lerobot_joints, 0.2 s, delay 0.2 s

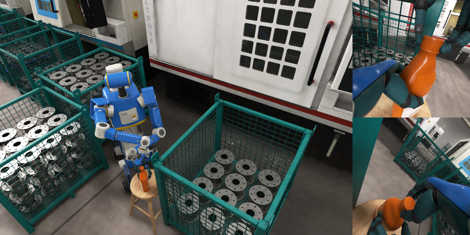R joints 98 29 -96 79 76 -94 129, 629 -60 693, 0 0 -100, 50 -87 0, 31, tips 16 20 124, 24 66 125, 7 66 125. L joints 37 5 -57 83 -29 -88 150, 623 -55 572, 75 -34 -57, -41 -91 0, 56, tips 15 -12 124, 21 -83 125, 4 -82 125. Torso joints 332. Base. Camera 1862 -199 2148, -73 27 -63, 39 92 -6
{"right_j1.pos": 97.9, "right_j2.pos": 29.3, "right_j3.pos": -96.2, "right_j4.pos": 79.5, "right_j5.pos": 75.7, "right_j6.pos": -94.2, "right_j7.pos": 129.3, "right_grip.pos": 32, "right_thumb_x.pos": 16.4, "right_thumb_y.pos": 20.4, "right_thumb_z.pos": 124.4, "right_index_x.pos": 24.3, "right_index_y.pos": 66.5, "right_index_z.pos": 125.3, "right_middle_x.pos": 6.7, "right_middle_y.pos": 65.6, "right_middle_z.pos": 125.1, "left_j1.pos": 37.1, "left_j2.pos": 5.1, "left_j3.pos": -56.9, "left_j4.pos": 83.0, "left_j5.pos": -28.7, "left_j6.pos": -88.0, "left_j7.pos": 149.8, "left_grip.pos": 58, "left_thumb_x.pos": 14.9, "left_thumb_y.pos": -11.9, "left_thumb_z.pos": 124.3, "left_index_x.pos": 21.3, "left_index_y.pos": -82.9, "left_index_z.pos": 125.4, "left_middle_x.pos": 3.8, "left_middle_y.pos": -82.1, "left_middle_z.pos": 125.2, "t1.pos": 332.1, "forward.pos": 0.0, "left.pos": 0.0, "turn_left.pos": 0.0}

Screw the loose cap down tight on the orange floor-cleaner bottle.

{"right_j1.pos": 97.9, "right_j2.pos": 31.3, "right_j3.pos": -96.5, "right_j4.pos": 82.8, "right_j5.pos": 73.4, "right_j6.pos": -91.1, "right_j7.pos": 124.8, "right_grip.pos": 39, "right_thumb_x.pos": 16.3, "right_thumb_y.pos": 15.8, "right_thumb_z.pos": 124.7, "right_index_x.pos": 24.0, "right_index_y.pos": 71.1, "right_index_z.pos": 125.5, "right_middle_x.pos": 6.8, "right_middle_y.pos": 70.0, "right_middle_z.pos": 125.4, "left_j1.pos": 37.1, "left_j2.pos": 5.1, "left_j3.pos": -57.0, "left_j4.pos": 82.9, "left_j5.pos": -28.7, "left_j6.pos": -88.1, "left_j7.pos": 149.8, "left_grip.pos": 42, "left_thumb_x.pos": 17.3, "left_thumb_y.pos": -44.0, "left_thumb_z.pos": 117.3, "left_index_x.pos": 20.7, "left_index_y.pos": -60.7, "left_index_z.pos": 122.0, "left_middle_x.pos": 4.0, "left_middle_y.pos": -68.8, "left_middle_z.pos": 122.2, "t1.pos": 332.0, "forward.pos": 0.0, "left.pos": -0.1, "turn_left.pos": 0.0}
